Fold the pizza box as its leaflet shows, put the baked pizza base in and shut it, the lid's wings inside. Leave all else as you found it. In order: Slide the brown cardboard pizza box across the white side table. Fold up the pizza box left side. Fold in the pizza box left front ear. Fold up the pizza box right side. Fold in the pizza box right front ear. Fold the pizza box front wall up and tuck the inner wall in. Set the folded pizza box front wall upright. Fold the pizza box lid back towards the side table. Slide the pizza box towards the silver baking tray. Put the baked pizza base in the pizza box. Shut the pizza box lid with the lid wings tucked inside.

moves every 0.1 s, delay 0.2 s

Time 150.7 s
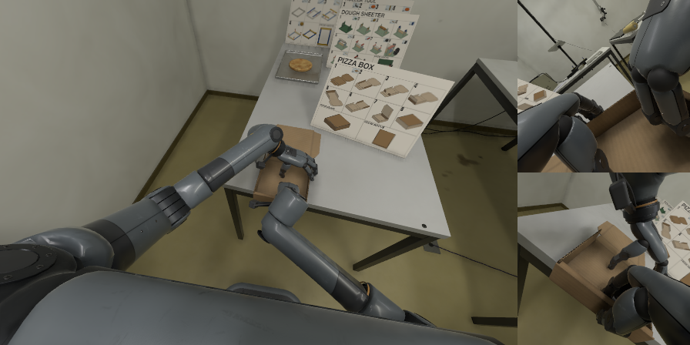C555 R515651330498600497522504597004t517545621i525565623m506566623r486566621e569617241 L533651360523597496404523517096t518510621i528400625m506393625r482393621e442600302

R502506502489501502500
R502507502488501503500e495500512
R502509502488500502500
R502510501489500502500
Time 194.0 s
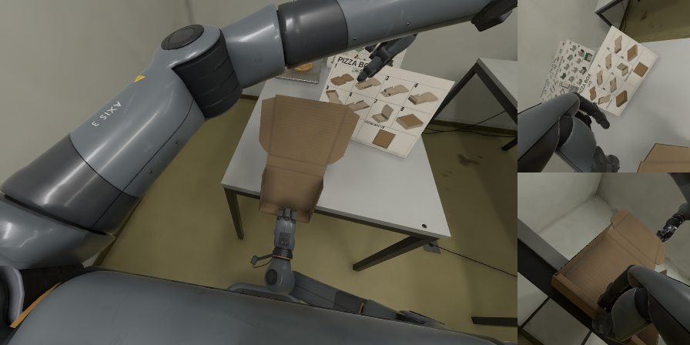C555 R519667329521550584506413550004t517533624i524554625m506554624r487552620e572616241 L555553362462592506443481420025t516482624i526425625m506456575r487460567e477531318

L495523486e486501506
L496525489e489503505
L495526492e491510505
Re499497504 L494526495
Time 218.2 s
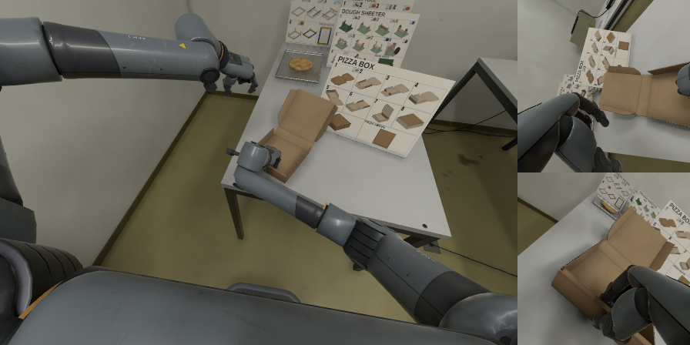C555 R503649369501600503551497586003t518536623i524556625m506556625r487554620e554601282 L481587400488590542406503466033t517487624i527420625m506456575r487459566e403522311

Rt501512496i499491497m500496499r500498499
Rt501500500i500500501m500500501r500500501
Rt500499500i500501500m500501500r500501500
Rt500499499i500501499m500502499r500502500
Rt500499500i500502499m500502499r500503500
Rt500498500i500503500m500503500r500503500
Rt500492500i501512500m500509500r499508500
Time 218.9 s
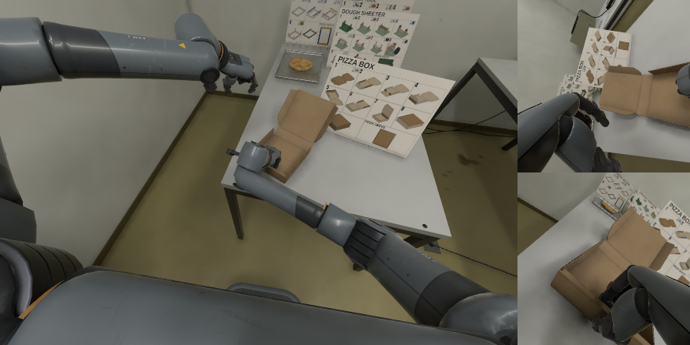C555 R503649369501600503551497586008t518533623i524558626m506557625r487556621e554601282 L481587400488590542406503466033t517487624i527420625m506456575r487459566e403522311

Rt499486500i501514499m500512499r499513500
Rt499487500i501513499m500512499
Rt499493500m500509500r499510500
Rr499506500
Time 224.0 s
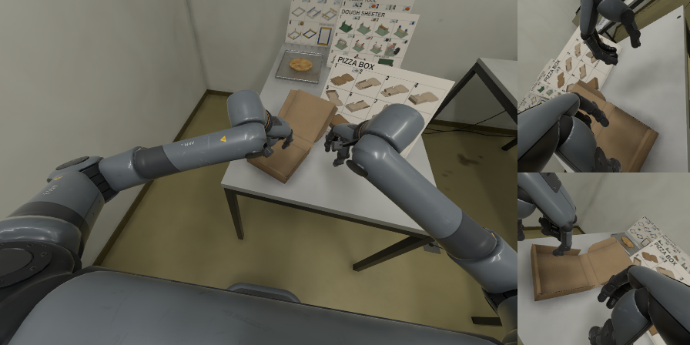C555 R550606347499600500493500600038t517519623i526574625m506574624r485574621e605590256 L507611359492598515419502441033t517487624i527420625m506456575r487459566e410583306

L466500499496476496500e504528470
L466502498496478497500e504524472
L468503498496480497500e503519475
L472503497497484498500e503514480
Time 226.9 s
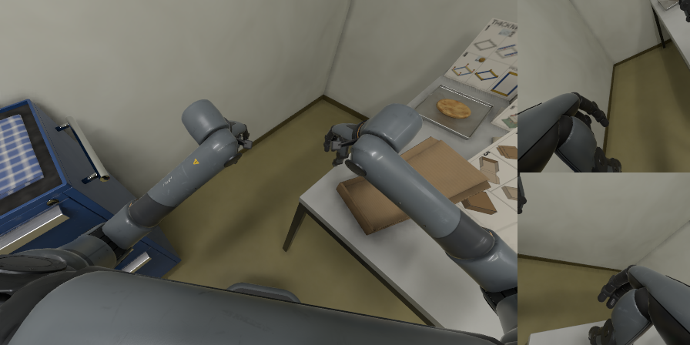C555 R550606347499600500493500600038t517519623i526574625m506574624r485574621e606591253 L480612355500600501472501404033t517487624i527420625m506456575r487459566e413606283

R500499499 B510501570
B510501564
B509501559
R501500500 B508501551
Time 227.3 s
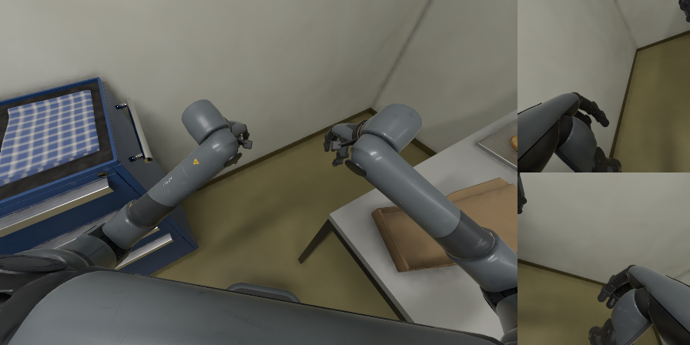C555 R550606347500600500493500600038t517519623i526574625m506574624r485574621e606591253 L480612355500600501472501404033t517487624i527420625m506456575r487459566e413606282

B507501543
L501500499 B505501534
R501500499 B504501525
B502501516
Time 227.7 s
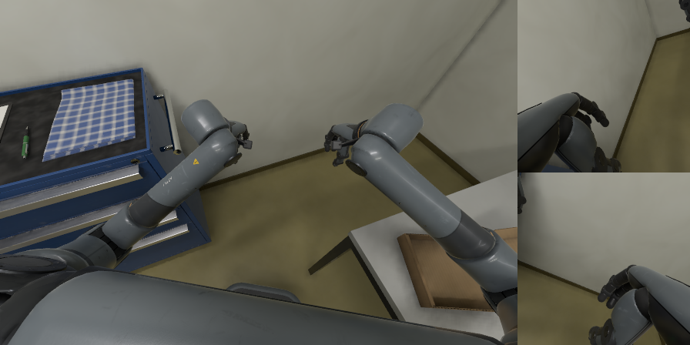C555 R550606347500600500493500600038t517519623i526574625m506574624r485574621e605591255 L480612355500600501472501404033t517487624i527420625m506456575r487459566e413606282

R501500499 L501499500500501500500
B500501502
B501501502
B501501504
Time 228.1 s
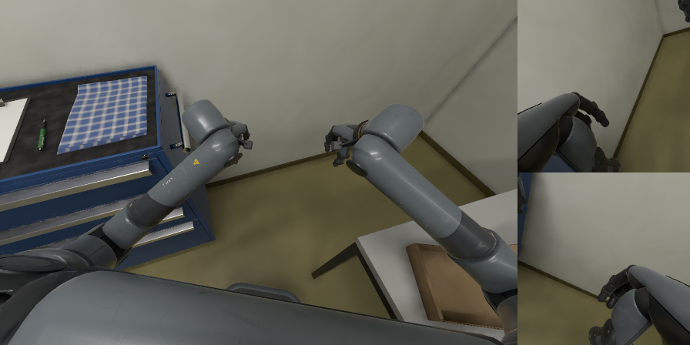C555 R550606347500600500493500600038t517519623i526574625m506574624r485574621e605591256 L480612355501600501471501404033t517487624i527420625m506456575r487459566e412606281

L500501501 B501501506
R500500500 B501501508
B501501510
B501501511
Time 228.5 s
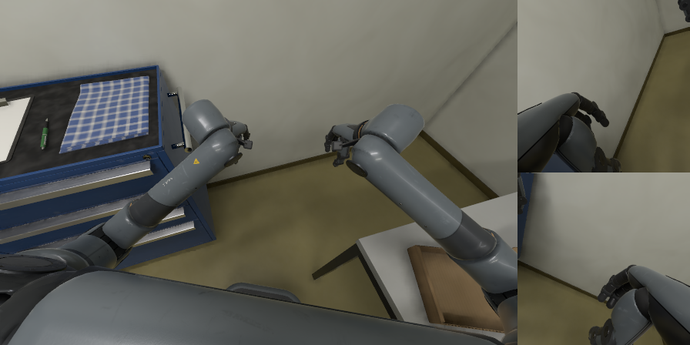C555 R550606347499600500493500600038t517519623i526574625m506574624r485574621e605591256 L480612355500600501471501404033t517487624i527420625m506456575r487459566e412606281

B502501512
B502501513
B502501513
B502501514
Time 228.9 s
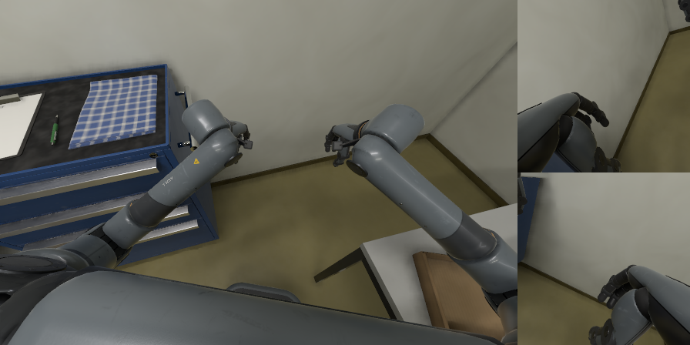C555 R550606347499600500493500600038t517519623i526574625m506574624r485574621e605591255 L480612355500600501471501404033t517487624i527420625m506456575r487459566e412606282

B503501516
B503501517
B502501517
B502501516
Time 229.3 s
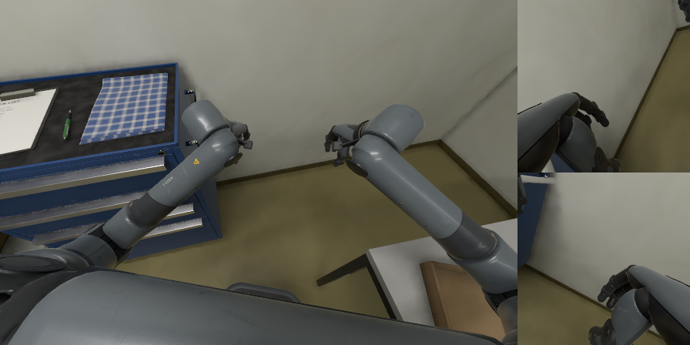C555 R550606347499600500493500600038t517519623i526574625m506574624r485574621e605591255 L480612355500600501471501404033t517487624i527420625m506456575r487459566e412606282

B503501517
B503501518
B502501517
B502501516
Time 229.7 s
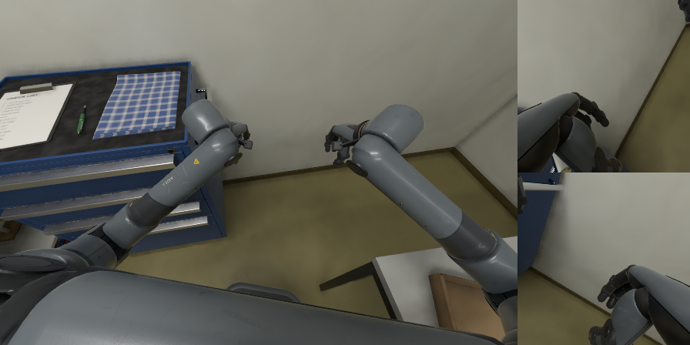C555 R550606347500600500493500600038t517519623i526574625m506574624r485574621e605591255 L480612355500600501471501404033t517487624i527420625m506456575r487459566e412606282

B502501516
B502501516
B502501516
B502501515
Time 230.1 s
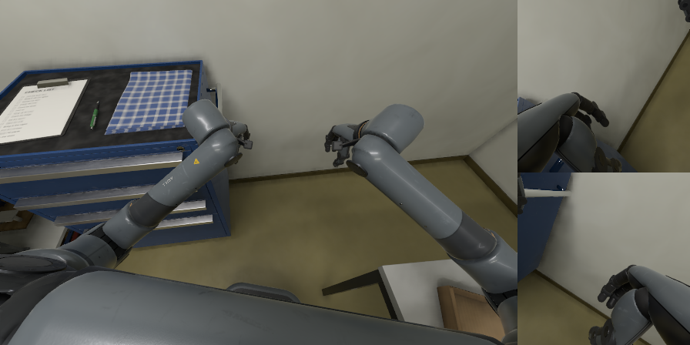C555 R550606347500600500493500600038t517519623i526574625m506574624r485574621e605591255 L480612355501600501471501404033t517487624i527420625m506456575r487459566e412606282

B502501513
B502501511
B501501510
B501501509
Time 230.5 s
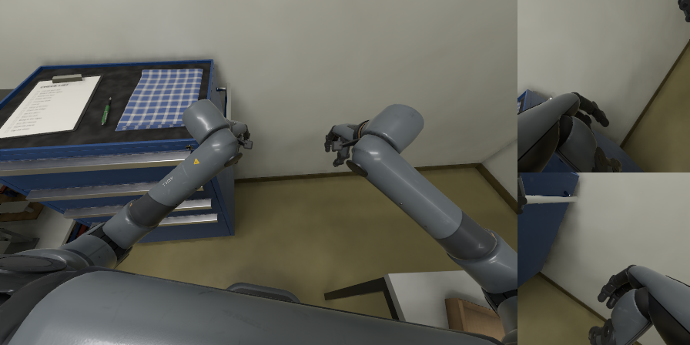C555 R550606347500600500493500600038t517519623i526574625m506574624r485574621e605591255 L480612355501600501471501404033t517487624i527420625m506456575r487459566e412606281

B501501508
B501501507
B500501505
hold
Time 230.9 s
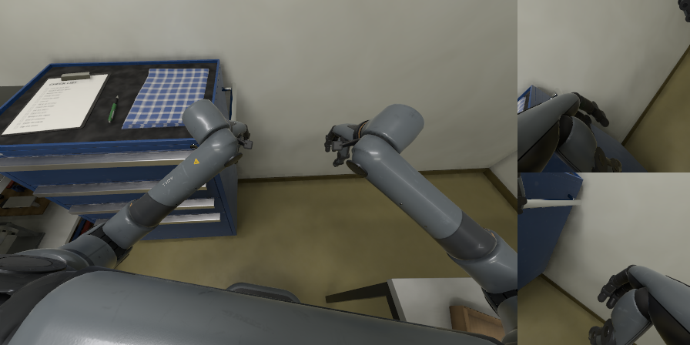C555 R550606347500600500493500600038t517519623i526574625m506574624r485574621e605591256 L480612355501600501471501404033t517487624i527420625m506456575r487459566e412606281

hold
B500501502
B501501503
B501501504
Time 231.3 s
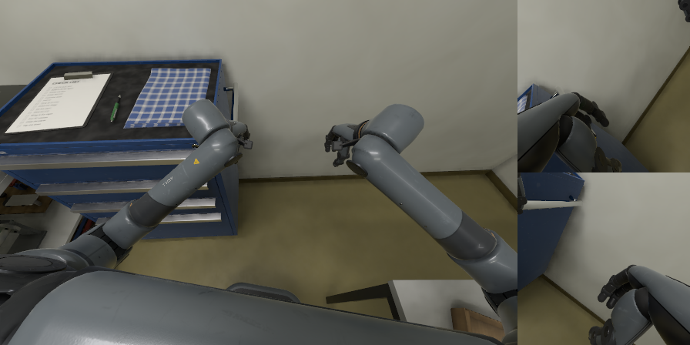C555 R550606347500600500493500600038t517519623i526574625m506574624r485574621e605591256 L480612355500600501471501404033t517487624i527420625m506456575r487459566e412606281

B501501505
B501501506
B501501508
B501501508
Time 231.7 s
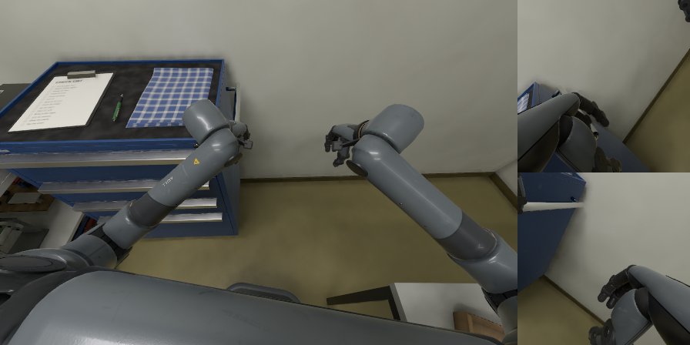C555 R550606347500600500493500600038t517519623i526574625m506574624r485574621e605591256 L480612355500600501471501404033t517487624i527420625m506456575r487459566e412606281

B501501508
B501501508
B501501507
B500501506
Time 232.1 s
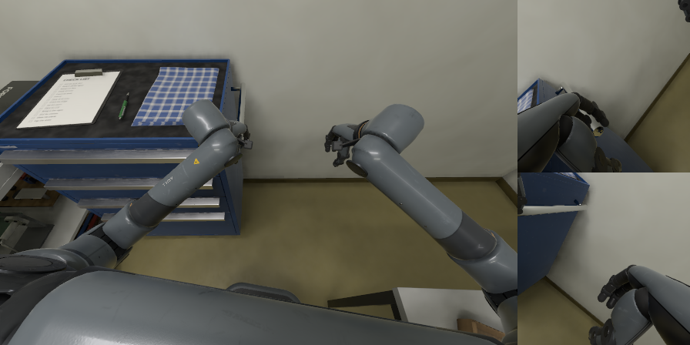C555 R550606347500600500493500600038t517519623i526574625m506574624r485574621e605591256 L480612355500600501471501404033t517487624i527420625m506456575r487459566e412606281

B500501505
B500501504
hold
hold
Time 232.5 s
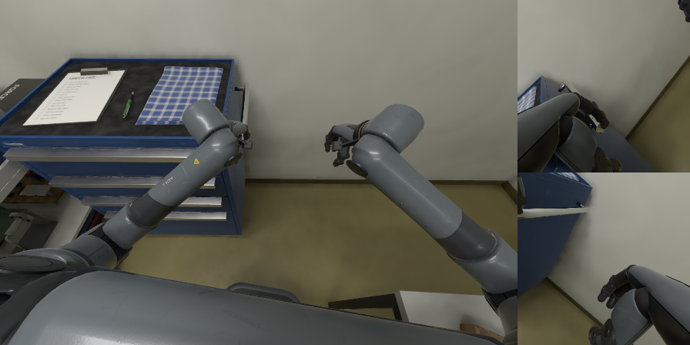C555 R550606347500600500493500600038t517519623i526574625m506574624r485574621e605591256 L480612355500600501471501404033t517487624i527420625m506456575r487459566e412606281

hold
B500500500
hold
hold
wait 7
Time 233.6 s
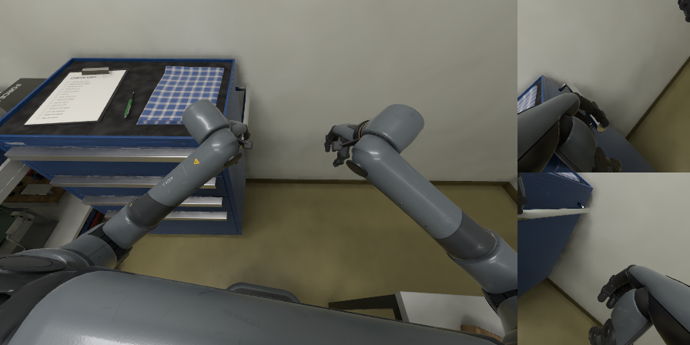C555 R550606347500600500493500600038t517519623i526574625m506574624r485574621e605591256 L480612355500600501471501404033t517487624i527420625m506456575r487459566e412606281

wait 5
R500499500 L500499500
R500495500e500495500 L500495500e500495500
R500489500e500488500 L500489500e500488500
R500483500e500482500 L500483500e500482499
R500479499e500480500 L500479499e500479500
R500474499e500478502 L500474499e501478502
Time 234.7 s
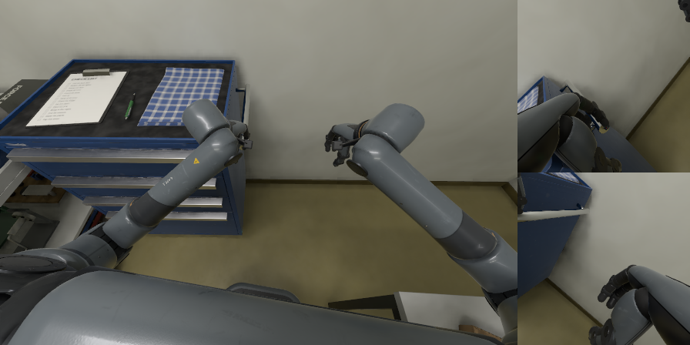C555 R550606347499600500493500600038t517519623i526574625m506574624r485574621e605590256 L480612355501600501471501404033t517487624i527420625m506456575r487459566e412605281

R500473500e500478502 L500473500e501478503
R500476501e500478501 L500477500e501479501
R500479500e500479500 L500479500e500479500
R500480500e500479500 L500480500e500479500
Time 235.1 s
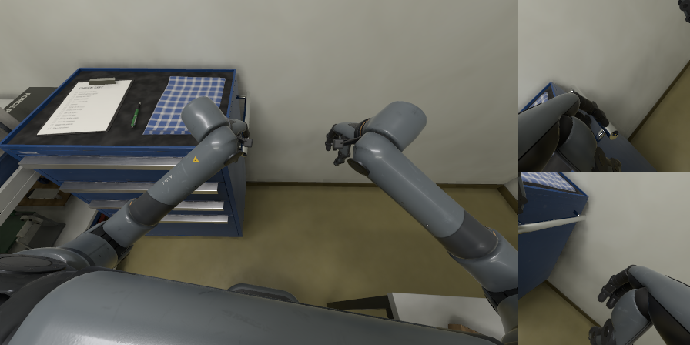C555 R550605347500600500493500600038t517519623i526574625m506574624r485574621e605590257 L480610355501600501471501404033t517487624i527420625m506456575r487459566e412605282

R500478500e500479500 L500479500e500479500
R500478500e500479500 L500479500e500479500
R500478500e500479500 L500478500e500479500
R500481500e500479499 L499480500e499479499
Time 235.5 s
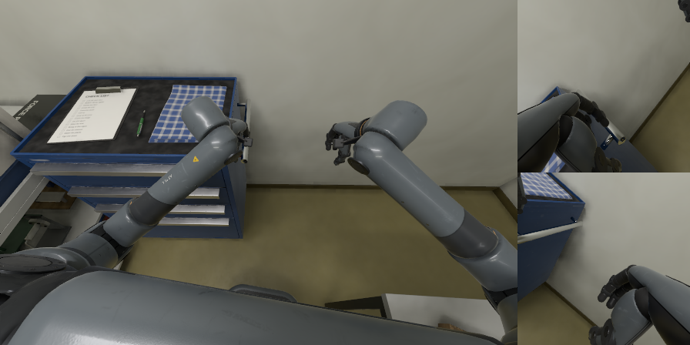C555 R550605347500600500493500600038t517519623i526574625m506574624r485574621e605590257 L480610355501600501471501404033t517487624i527420625m506456575r487459566e412605282

R500480500e500479500 L500479500e499479500
R500479499e500479500 L500479500e500479500
R499480499e500480500 L500481499e500480499
R500480500e500479500 L500480500e500480499
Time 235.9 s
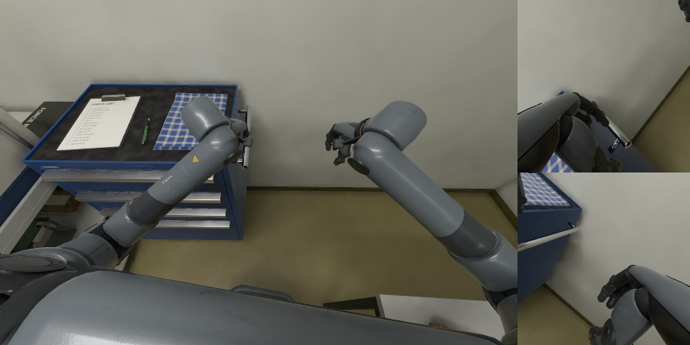C555 R550605347500600500493500600038t517519623i526574625m506574624r485574621e605590257 L480610356501600501471501404033t517487624i527420625m506456575r487459566e412605282

R500479500e500479500 L500479500e500479500
R500479500e500479500 L500479500e500479500
R500480500e500480500 L500481500e499479499
R500484500e500481498 L500484500e499480497
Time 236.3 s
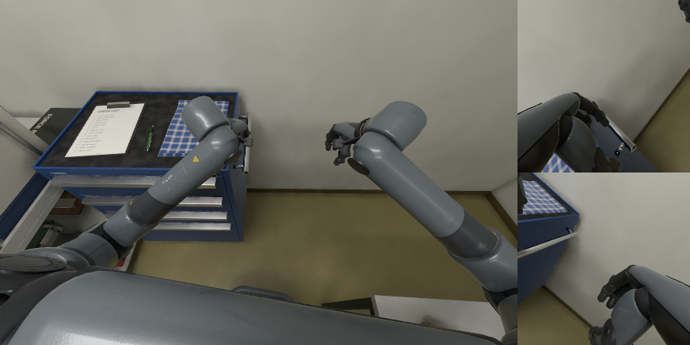C555 R550605347500600500493500600038t517519623i526574625m506574624r485574621e605590257 L480610355501600501471501404033t517487624i527420625m506456575r487459566e412605282

R500490500e500486498 L500490499e499486497
Le499493498
L500499500
R500500500
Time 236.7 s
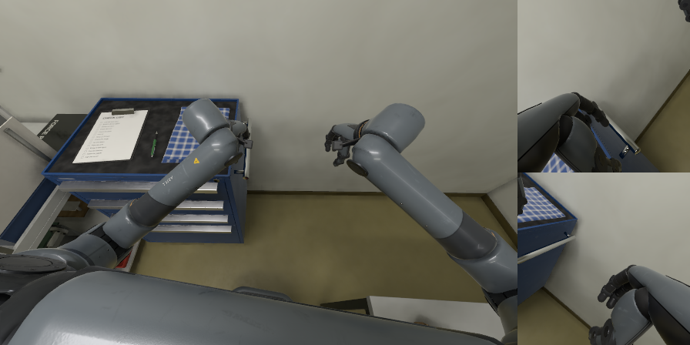C555 R550606347499600500493500600038t517519623i526574625m506574624r485574621e605590256 L480612355500600501471501404033t517487624i527420625m506456575r487459566e412606281

hold
hold
hold
B508500497
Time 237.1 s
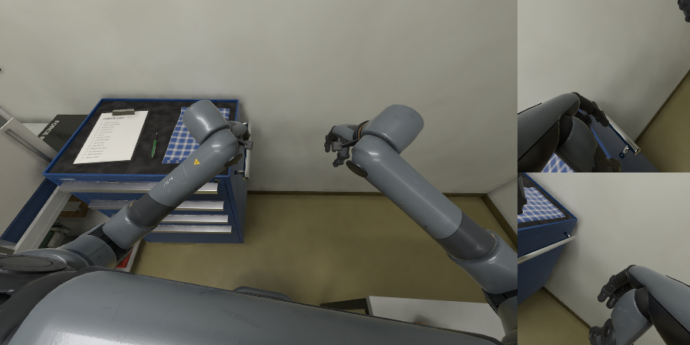C555 R550607347500600500493500600038t517519623i526574625m506574624r485574621e605590256 L480612355500600501471501404033t517487624i527420625m506456575r487459566e412606281

B523500490
B538499481
B547499475
R503504507 B547499476
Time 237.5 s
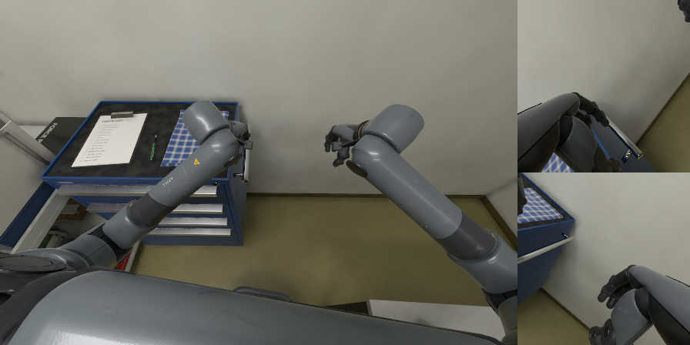C554 R550605348500600501493499600038t517519623i526574625m506574624r485574621e605591257 L481611356501600502471502404033t517487624i527420625m506456575r487459566e412606281

B541499480
B528499484
B512499492
R498496493 B505499495
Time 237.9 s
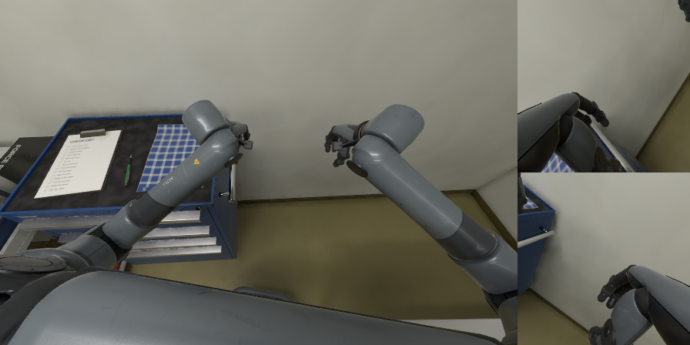C555 R550607346499600499493501600038t517519623i526574625m506574624r485574621e604590252 L480613355500600500471500404033t517487624i527420625m506456575r487459566e411605277

B508499491
B516499482
B522499472
B528498464
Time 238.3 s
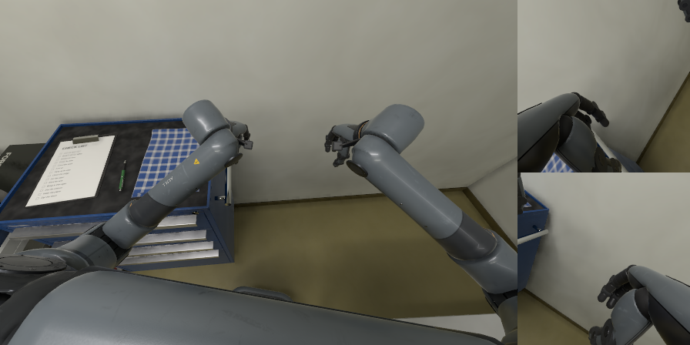C554 R551606348500600501493499600038t517519623i526574625m506574624r485574621e606591258 L481611356501600501471502404033t517487624i527420625m506456575r487459566e413606284

L502501503 B534498456
R502499498 B540498451
B544497447
L501500501 B549497439
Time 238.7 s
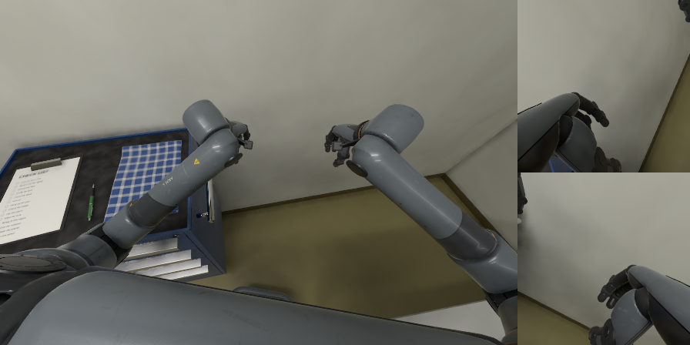C555 R550606347500600500493500600038t517519623i526574625m506574624r485574621e604590256 L481612355501600501471501404033t517487624i527420625m506456575r487459566e411606278

B553496435
R502501502 L502501502 B556496431
B559495426
B562495424
